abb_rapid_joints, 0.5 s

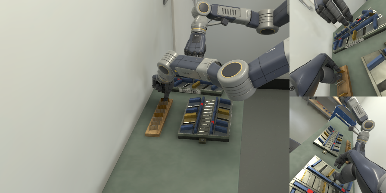R joints 43 59 -63 75 85 -87 -62, 517 -169 102, 0 0 -100, 9 100 0, 16, tips 15 31 125, 24 62 125, 6 62 125, -10 40 66, -22 39 60. L joints 10 66 -77 46 89 -47 -52, 634 -31 31, 16 -3 -99, -29 95 -8, 0, tips 15 -40 125, 16 -54 126, 6 -44 75, -10 -41 66, -21 -39 59. Torso joints 647. Base. Camera 305 1344 759, 26 -85 -45, -97 -25 -8
T_ROB_R: MoveAbsJ [42.9,59.3,-63.1,75.2,85.3,-87.1,-61.8], vmax, fine, tool0;
T_ROB_R: g_MoveTo 15.5;
T_ROB_R: Set_thumb [14.6,31.1,124.6];
T_ROB_R: Set_index [23.9,61.7,125.1];
T_ROB_R: Set_middle [6.0,61.6,125.4];
T_ROB_R: Set_ring [-10.1,40.5,66.0];
T_ROB_R: Set_little [-21.5,38.7,60.0];
T_ROB_L: MoveAbsJ [9.8,66.0,-76.6,46.1,89.3,-46.9,-52.1], vmax, fine, tool0;
T_ROB_L: g_MoveTo 0.0;
T_ROB_L: Set_thumb [15.1,-39.6,124.9];
T_ROB_L: Set_index [16.4,-54.4,126.4];
T_ROB_L: Set_middle [6.2,-44.0,74.5];
T_ROB_L: Set_ring [-9.8,-40.7,66.1];
T_ROB_L: Set_little [-21.5,-39.4,59.2];
Set_torso [646.8];
Set_base [0.0,0.0,0.0];

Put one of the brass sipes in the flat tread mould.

T_ROB_R: MoveAbsJ [42.9,59.3,-63.2,75.3,85.3,-87.1,-61.7], vmax, fine, tool0;
T_ROB_R: g_MoveTo 15.9;
T_ROB_R: Set_thumb [14.8,31.2,124.7];
T_ROB_R: Set_index [24.0,61.5,125.3];
T_ROB_R: Set_middle [6.0,61.4,125.7];
T_ROB_R: Set_little [-21.3,38.6,60.0];
T_ROB_L: MoveAbsJ [12.8,68.5,-77.0,53.1,86.8,-49.6,-45.6], vmax, fine, tool0;
T_ROB_L: Set_thumb [16.1,-50.2,120.2];
T_ROB_L: Set_index [18.3,-40.5,121.0];
T_ROB_L: Set_middle [6.2,-44.1,69.3];
T_ROB_L: Set_ring [-9.8,-40.7,61.3];
T_ROB_L: Set_little [-21.0,-39.4,56.2];
Set_base [-0.1,0.1,0.0];
